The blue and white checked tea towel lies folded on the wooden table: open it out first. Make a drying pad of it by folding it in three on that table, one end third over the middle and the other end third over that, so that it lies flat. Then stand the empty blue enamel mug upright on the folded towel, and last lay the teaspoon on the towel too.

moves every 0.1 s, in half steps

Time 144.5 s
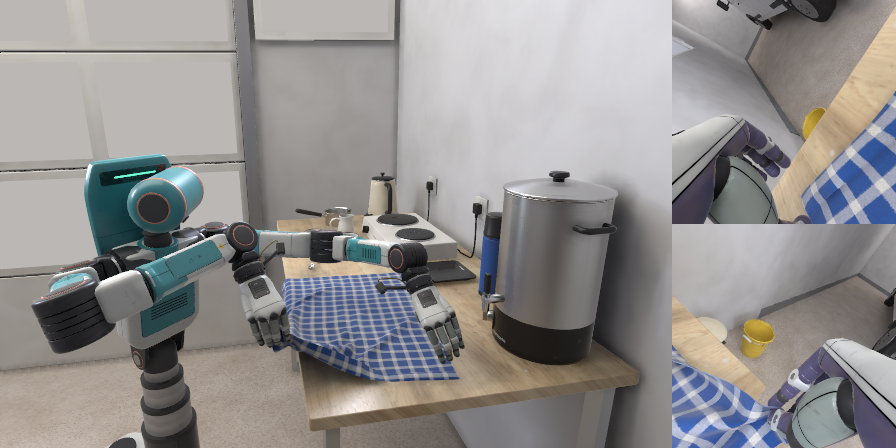C516 R470615448519598509543500410000t516544621i523554621m502548623r488547619l472550606e391580410 L556633461533594494493509599050t515485622i521420623m504420623r487420620l472418606e492601551

hold
hold
hold
hold
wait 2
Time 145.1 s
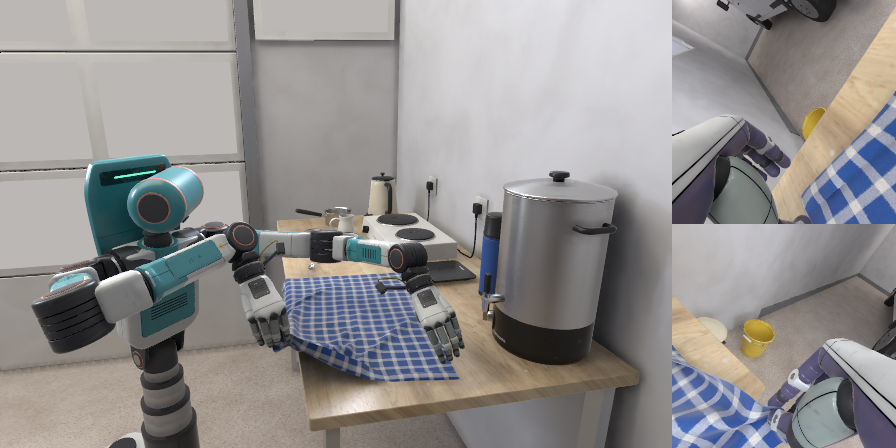C516 R470615448519598509543500410000t516544621i523554621m502548623r488547619l472550606e391580410 L556633461533594494493509599050t515485622i521420623m504420623r487420620l472418606e492601551

hold
hold
hold
hold
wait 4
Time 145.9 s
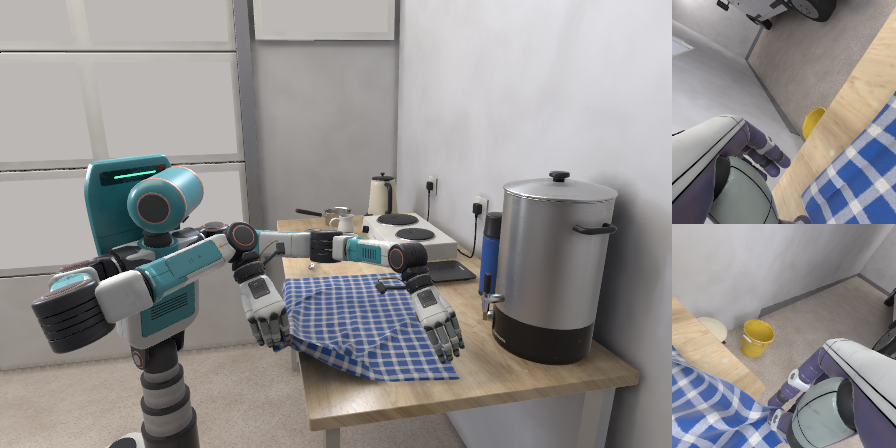C516 R470615448519598509543500410000t516544621i523554621m502548623r488547619l472550606e391580410 L556633461533594494493509599050t515485622i521420623m504420623r487420620l472418606e492601551

hold
hold
hold
hold
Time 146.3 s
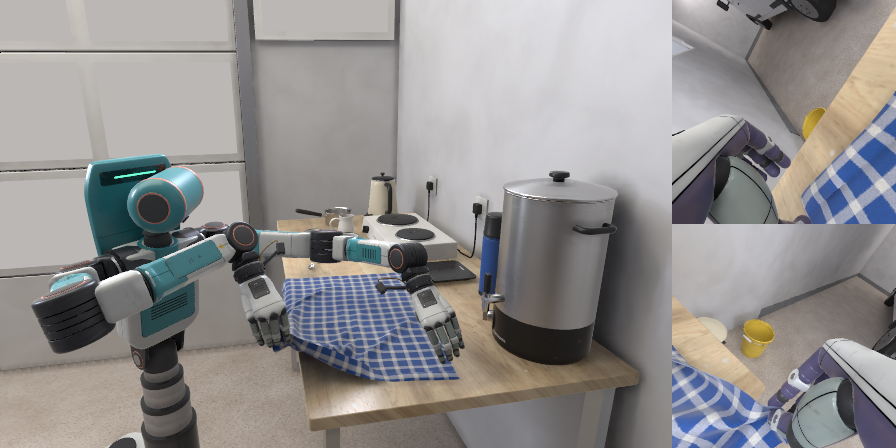C516 R470615448519598509543500410000t516544621i523554621m502548623r488547619l472550606e391580410 L556633461533594494493509599050t515485622i521420623m504420623r487420620l472418606e492601551

hold
hold
hold
hold
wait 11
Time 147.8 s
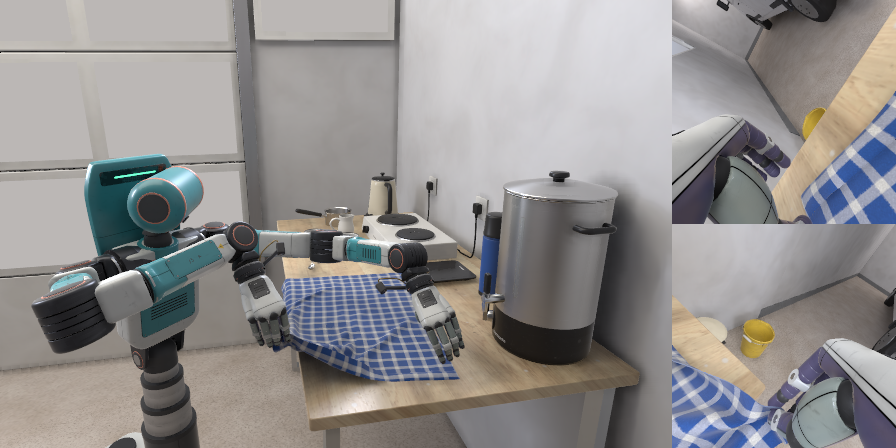C516 R470615448519598509543500410000t516544621i523554621m502548623r488547619l472550606e391580410 L556633461533594494493509599050t515485622i521420623m504420623r487420620l472418606e492601551

hold
hold
hold
hold
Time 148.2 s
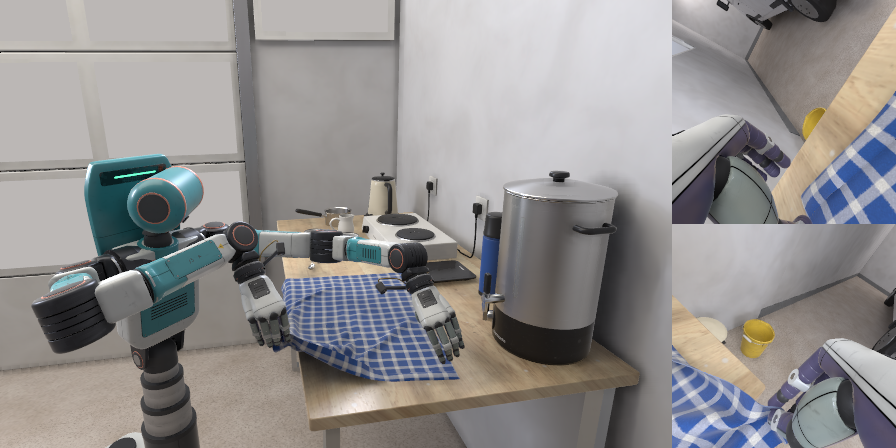C516 R470615448519598509543500410000t516544621i523554621m502548623r488547619l472550606e391580410 L556633461533594494493509599050t515485622i521420623m504420623r487420620l472418606e492601551

hold
hold
hold
hold
